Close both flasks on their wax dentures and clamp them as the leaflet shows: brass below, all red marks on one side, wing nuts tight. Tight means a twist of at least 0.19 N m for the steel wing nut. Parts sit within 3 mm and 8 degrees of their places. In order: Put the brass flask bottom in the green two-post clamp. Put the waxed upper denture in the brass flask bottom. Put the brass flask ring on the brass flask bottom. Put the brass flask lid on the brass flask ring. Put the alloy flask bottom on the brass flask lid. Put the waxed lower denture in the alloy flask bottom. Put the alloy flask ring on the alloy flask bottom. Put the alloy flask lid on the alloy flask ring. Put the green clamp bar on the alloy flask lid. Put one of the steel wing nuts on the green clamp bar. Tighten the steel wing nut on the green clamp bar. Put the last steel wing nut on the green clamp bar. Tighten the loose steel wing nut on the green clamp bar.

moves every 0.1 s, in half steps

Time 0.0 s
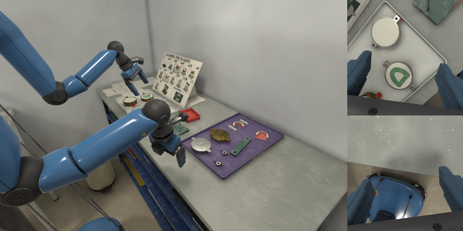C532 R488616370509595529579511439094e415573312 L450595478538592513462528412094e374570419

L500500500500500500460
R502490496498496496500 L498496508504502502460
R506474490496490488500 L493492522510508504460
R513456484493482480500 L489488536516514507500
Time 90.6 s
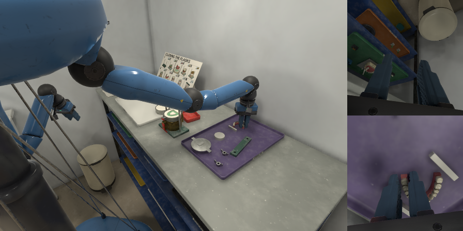C532 R579641445500600500400500505015e509580408 L348633473507591541402499518038e333623382

hold
R500498498500500500497
hold
R500500500500500500497
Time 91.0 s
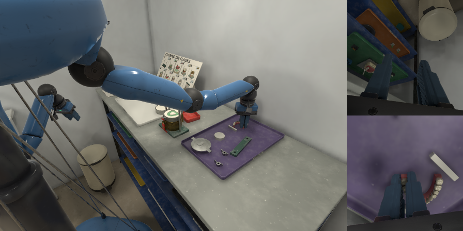C532 R579641445500600499400500505009e509580407 L348633473507591541402499518038e333623382

R500498500
R500482500
R500466500
R500460500
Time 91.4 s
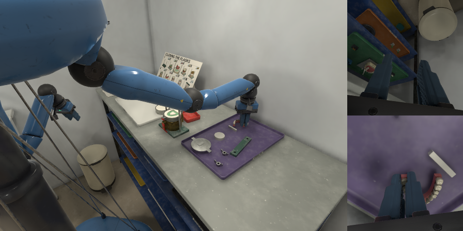C532 R579638445500600499400500505009e509580408 L348633473507591541402499518038e333623382

R498462500
R500476500
R500492500
hold
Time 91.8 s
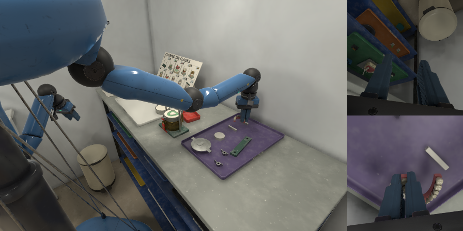C532 R579632445500600499400500505009e509580408 L348633473507591541402499518038e333623382

hold
L484494509502496500500
L465488519506490500500
L447484530508484500500
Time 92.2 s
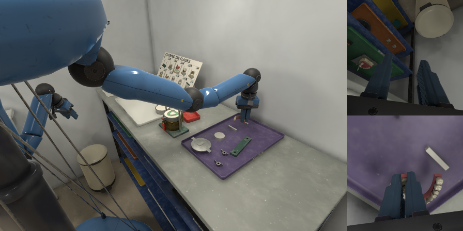C532 R579632445500600499400500505009e509580408 L343632476505590544401499513038e334623383

L435480538510480500500
L426476543512476500500
L420474545512476500500
L422476541512476500500
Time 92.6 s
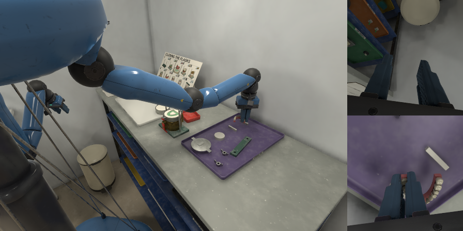C532 R579632445500600499400500505009e509580408 L326626485497585552400499496038e334623389

L429478537512478502500
L445482530508482502500
L463488521506488500500
L482492511
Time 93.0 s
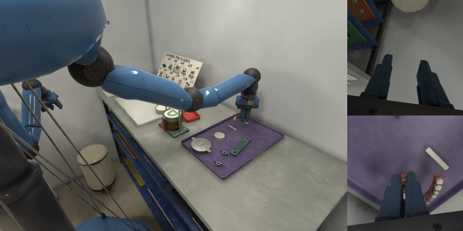C532 R579632445500600499400500505009e509580408 L315623491490582556401499484038e333623395

hold
L500500498
hold
hold
hold
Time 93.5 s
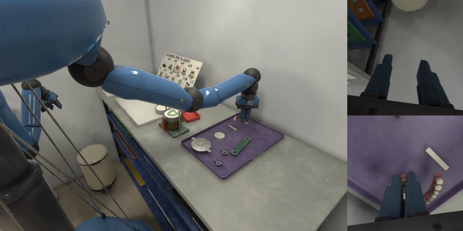C532 R579632445500600499400500505009e509580408 L315623491490582556401499484038e333623395

R500496500 L500498500
R500490500e500490500 L500490500e500490500
R500478500e500478500 L500478500e500476498
R500468500e500466500 L500468500e500466498
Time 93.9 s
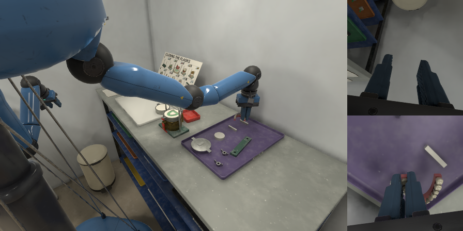C532 R579629445500600499400500505009e509577408 L315620491490582556401499484038e333620395

R498458498e500462500 L500460498e500462502
R498450498e500460500 L500450500e500460506
R500448500e500458500 L500448500e500458508
R500456500e502458500 L500456500e500460504
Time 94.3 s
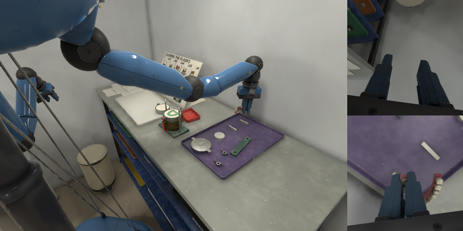C532 R579618445500600500400500505009e509568408 L315609491490582556401499484038e333611396

R500460500e500460500 L500460500e500460500
R500460500e500460500 L500458500e500460500
R500460500e500460500 L498460500e500460498
R500460500e500460500 L498462500e500460498
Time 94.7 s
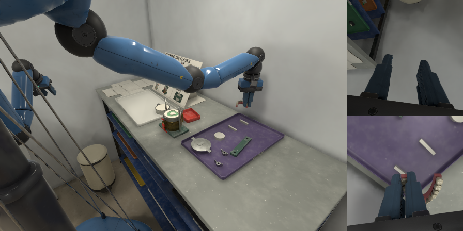C532 R579609445500600500400500505009e509559408 L315600491490582556401499484038e333602396

R500458500e500460500 L500460500e500460500
R500460500e500462500 L500460500e500460498
R500462500e500462500 L500460500e500460498
R498460500e500462500 L500460498e500460498
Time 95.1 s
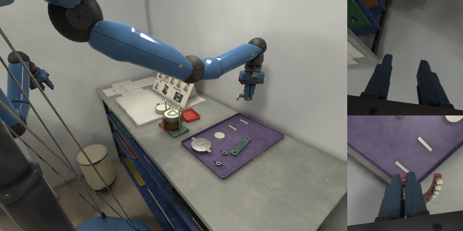C532 R579600445500600499400500505009e509550408 L315591491490582556401499484038e333593396

R498460500e500462500 L500460498e500460498
R500460498e500460500 L500460500e500460500
R500460498e500460500 L500460500e500460500
R500460500e500460500 L500462500e500460498
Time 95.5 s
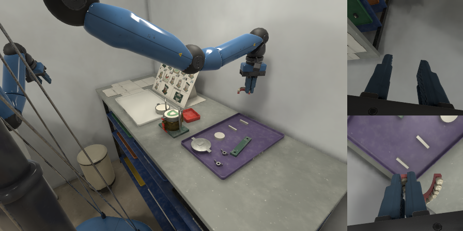C532 R579591445500600499400500505009e509541408 L315582491490582556401499484038e333584396

R500460500e500460500 L500462500e500460498
R500462500e500460500 L500462500e500460498
R500470500e500462500 L498468500e502460492
R500480500e500470500 L498480500e502470492
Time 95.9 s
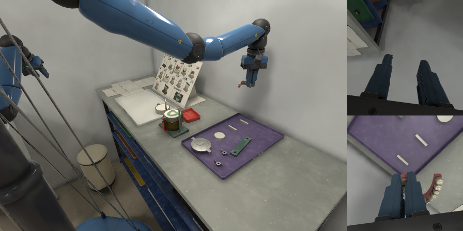C532 R579584445500600499400500505009e509532408 L315575491490582556401499484038e333575396

R500490500e500488500 Le500486496
L500498498
R500498500
hold
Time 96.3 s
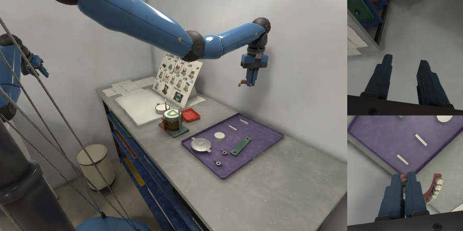C532 R579584445500600499400500505009e509530408 L315574491490582556401499484038e333574395

hold
L500498500
B500499495
B500496485
B500492472
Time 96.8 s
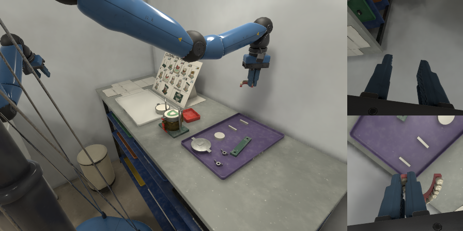C532 R581583441500600499400500507009e511530405 L318574493491582556401499486038e335574396

B499488461
B499485451
B499482441
B498480434
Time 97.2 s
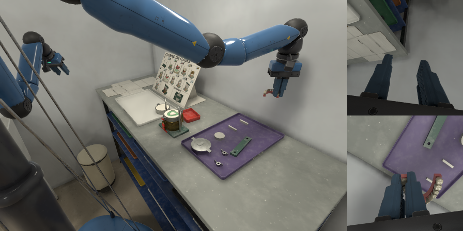C532 R598584409500600499402500522009e522530384 L345574499500582557400499501038e347574402

B497479429
B498479427
B498479426
B498479428
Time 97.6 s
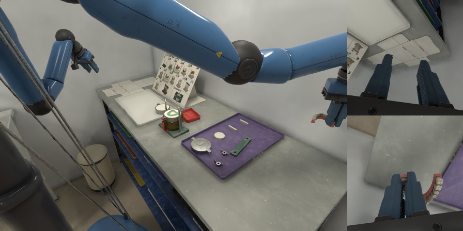C532 R613584357500600500410500543009e533530349 L387574501512582556403498524038e366574406

B498480432
B498482438
B498484446
B499487455
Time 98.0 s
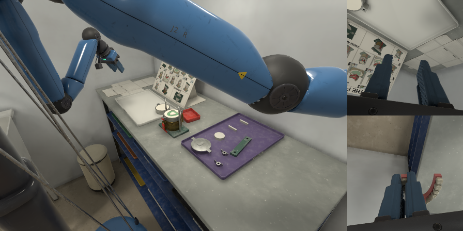C532 R616584310499600500420500560009e536530318 L422574495523582552409498542038e383574406

B500490466
B500494478
hold
hold
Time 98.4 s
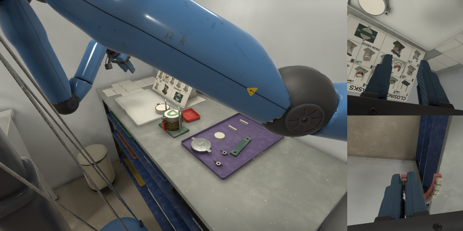C532 R614584292499600500424500565009e536530307 L435574491526582551412498548038e389574405

hold
hold
hold
hold
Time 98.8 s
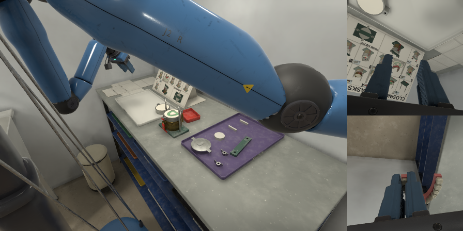C532 R614583294500600500424500565009e536530307 L434574492527582550412499548038e389574406

hold
hold
hold
hold
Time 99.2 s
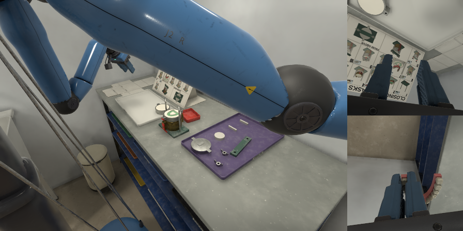C532 R614584293500600500424500565009e536530307 L434574492526582551412498548038e389574405

R485502517500490496500
R471506537500480490500
R454512556501470486500
R443512570501462482500
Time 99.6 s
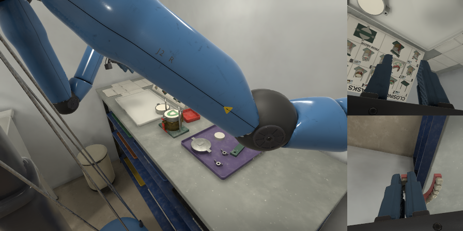C532 R608585301507600500416505554009e527543311 L434574492526582551412498548038e389574406

R435512578499456480500
R433512582499454480500
R433514583497456480500
R433516582495456482500
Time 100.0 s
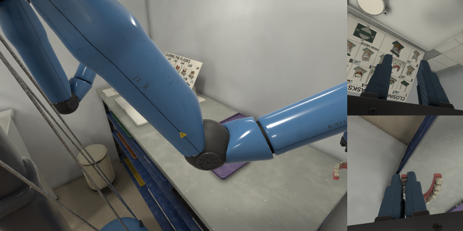C532 R594588319522598503405521523009e507560319 L434574492526582550412499548038e389574406

R433516582495454484500
R433514582495456486500
R433514583492456488500
R431514583492456490500
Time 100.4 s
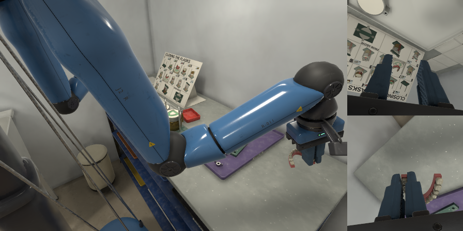C532 R579591337531595507406532488009e488569324 L434574492526582551412498548038e389574406

R431514581492456490500
R431514581492456492500
R431514581494458494500
R431514581494458496500
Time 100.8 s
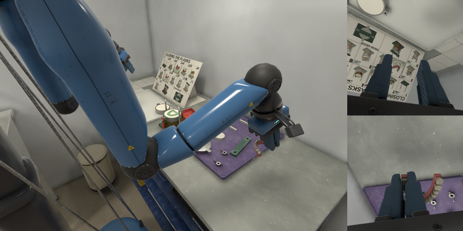C532 R563594355535593513418537456009e474573325 L434574492526582550412499548038e389574406

R429516583494456496500
R429516583494456498500
R429514583494456498500
R429514583496456498500
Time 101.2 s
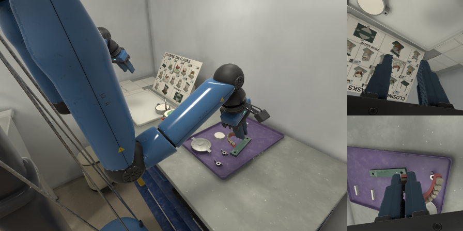C532 R547597374532593519439535429009e465574324 L434574492526582551412498548038e389574406

R429514583496456500500
R427516581494456500500
R427516581492456498500
R429514581492456498500
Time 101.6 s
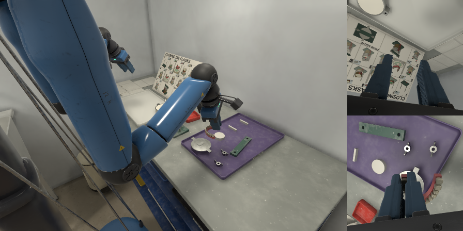C532 R530601392527593524467532411009e463574324 L434574492526582551412498548038e389574406

R429514583492456500500
R429516581490456500500
R427516581488456500500
R427514579486456501500
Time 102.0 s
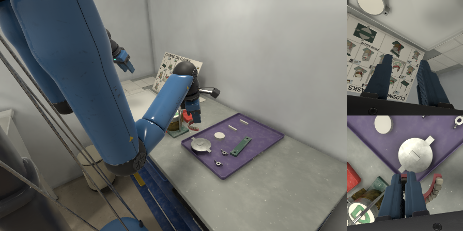C532 R514604410520595524499524403009e465573330 L434574492526582551412498548038e389574406

R427514579484456503500
R427516579482456503500
R427514579482456503500
R427514579482456505500
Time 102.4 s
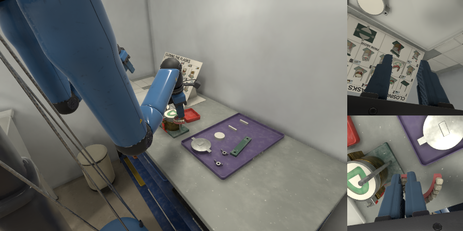C532 R497608427511598515532511406009e467570345 L434574492526582551412498548038e389574406

R427514577482454509500
R429512577482454509500
R451512580486460509500
R477512583488466510500
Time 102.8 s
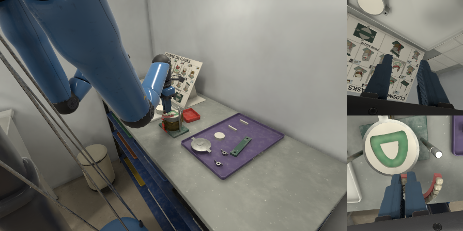C532 R483611445502600504562502421009e467562365 L434574492526582551412498548038e389574406

R519508571494480506500
R552506554500492502500
R545516530
R522522511
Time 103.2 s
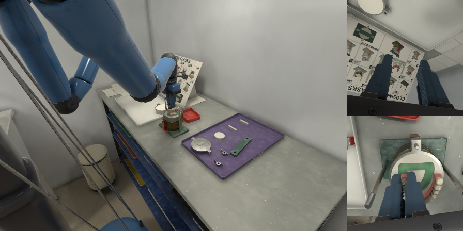C532 R489614457499600500570501428009e472551379 L434574492526582550412499548038e389574406

R508516500
hold
hold
R500500500
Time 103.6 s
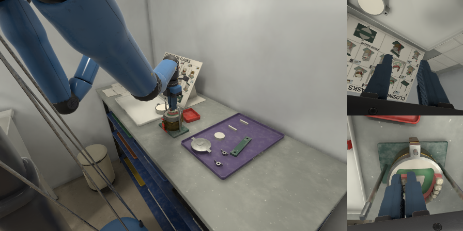C532 R490616457499600501569501428009e473551379 L434574492526582550412499548038e389574405

hold
R496504500498500500500
R492508502
R494506502
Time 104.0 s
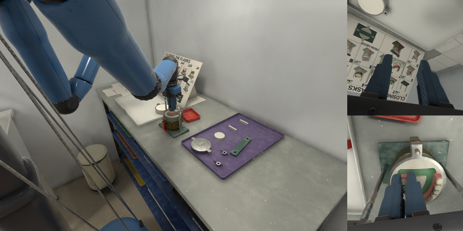C532 R489618458499600500569500428009e472550380 L434574492526582550412499548038e389574406

R498504500
R500508500
R500514500
R500510500
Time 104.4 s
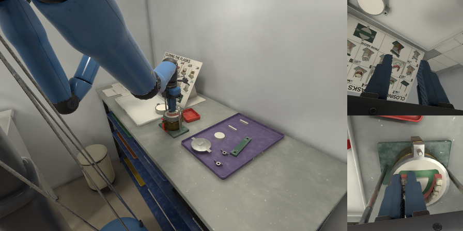C532 R489620458499600500569500428009e472550380 L434574492526582550412499548038e389574406

hold
hold
R500496498
R500488498
R500486500
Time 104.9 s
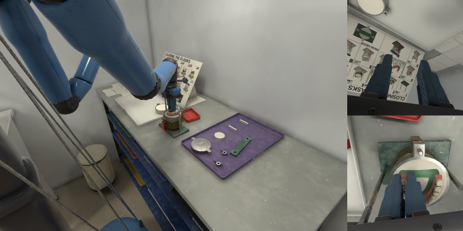C532 R489618458499600500569500428009e472550380 L434574492526582550412499548038e389574406

R500490500
R500494500
hold
hold
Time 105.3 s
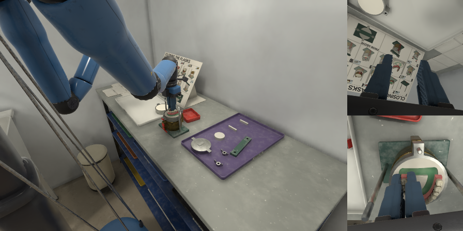C532 R489617458499600500569500428009e472550380 L434574492526582550412499548038e389574406

hold
R498498502508500506500
R496498504514498511500
R498500500510500506500
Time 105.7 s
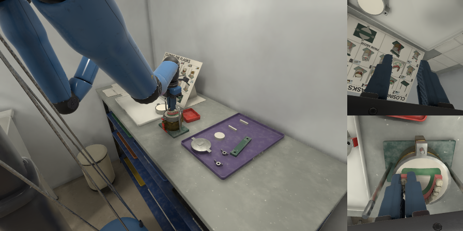C532 R488617458495600506569508428009e473552377 L434574492526582550412499548038e389574406

R498498500504500502500
hold
hold
R498504500502498500500
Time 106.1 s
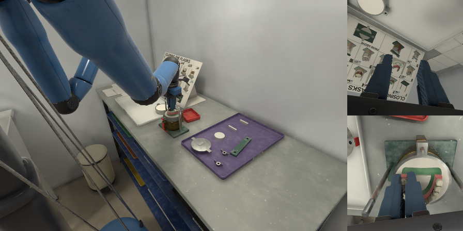C532 R488617458494600507569509429009e473553377 L434574492526582550412499548038e389574406

R498508500
R500514498
R500514500
R500510500
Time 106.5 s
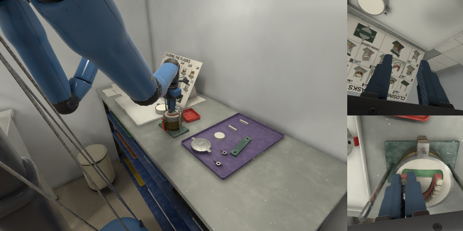C532 R488619458494600508570510429008e473553376 L434574492527582551412499548038e389574406

hold
hold
hold
R500502500
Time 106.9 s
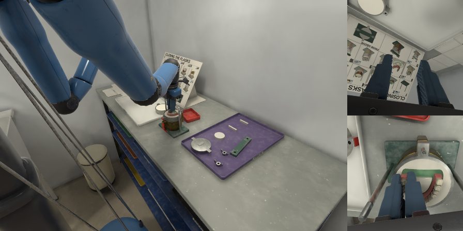C532 R488619458494600508570510429008e473553376 L434574492527582551412499548038e389574405

R500496500
R500492500
R500490500
R500492498
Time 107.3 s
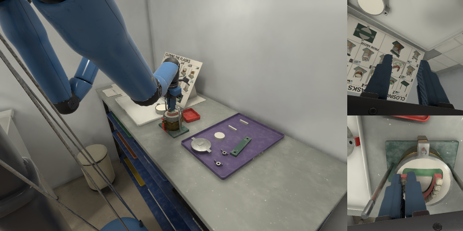C532 R488617458494600508570510429008e473553376 L434574492526582550412499548038e389574406

hold
hold
hold
R500504500494500498500
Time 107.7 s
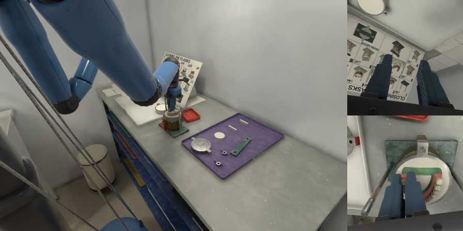C532 R488617458494600507570509429008e473553376 L434574492526582551412499548038e389574406

R500504500486500495500
R500502500
R500502500
R500510498
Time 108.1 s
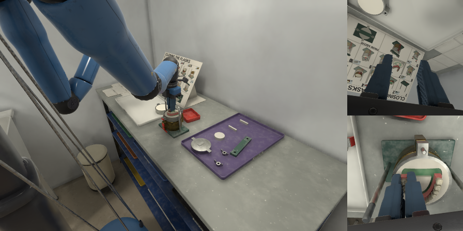C532 R488618458496600502570504429008e473550380 L434574492526582550412499548038e389574406

R500514498
hold
R500510498
hold
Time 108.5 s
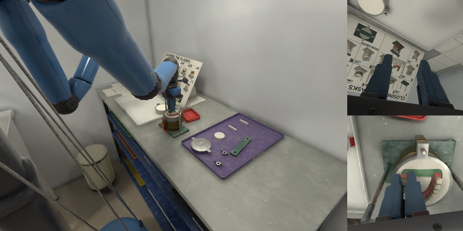C532 R488619458496600502570504429008e473550380 L434574492527582551412499548038e389574405

hold
R500502498
R500496498
R500492498
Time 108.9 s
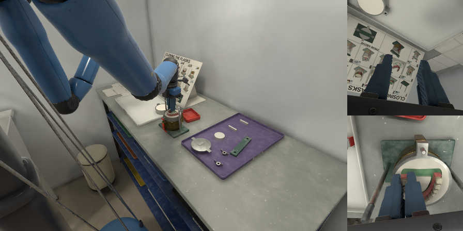C532 R488618458496600502570504429008e473551380 L434574492526582550412499548038e389574406

R500488500
hold
hold
hold
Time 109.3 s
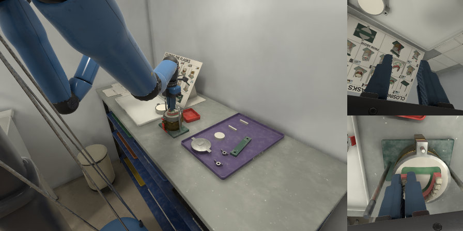C532 R488617458496600502570504429008e473551379 L434574492526582550412499548038e389574406

hold
R500502500496500502500
R498506500492500504500
R500510500
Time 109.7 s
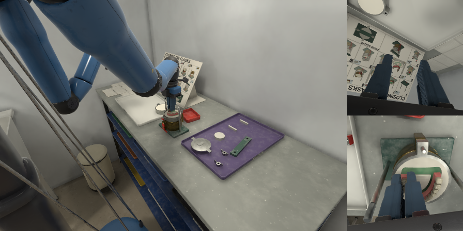C532 R488618458495600498570503429008e473548382 L434574492526582550412499548038e389574406

R500514500
hold
hold
hold
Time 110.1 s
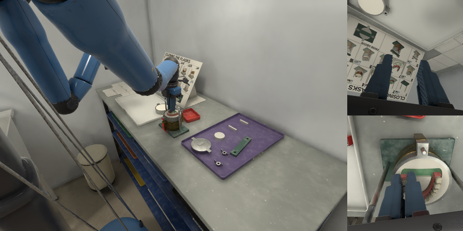C532 R488619458495600499570503429008e473548382 L434574492527582551412499548038e389574405

hold
R500500498
R500492498
R500488500
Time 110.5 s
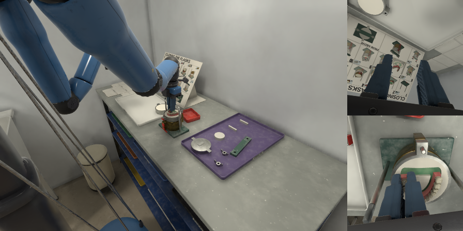C532 R488618458495600498570502429008e473548382 L434574492526582550412499548038e389574406

R500490500
R498494500
hold
hold
hold
